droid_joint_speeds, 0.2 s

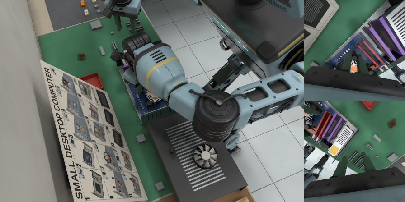R joints 149 64 -102 127 107 -93 18, 401 -278 956, -1 0 -100, 70 -71 -1, 43. L joints 127 -1 -95 87 95 -86 -157, 451 -86 858, 0 0 -100, -91 -42 0, 17. Torso joints 333. Base. Camera 668 400 1641, -24 -45 -86, -87 50 -2

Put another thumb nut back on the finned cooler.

[0.00, 0.00, 0.00, 0.00, 0.00, 0.00, 0.00, 0.61, -0.01, 0.00, 0.01, 0.00, 0.00, -0.01, 0.77, 0.71, 0.000, 0.000, 0.000, 0.00]
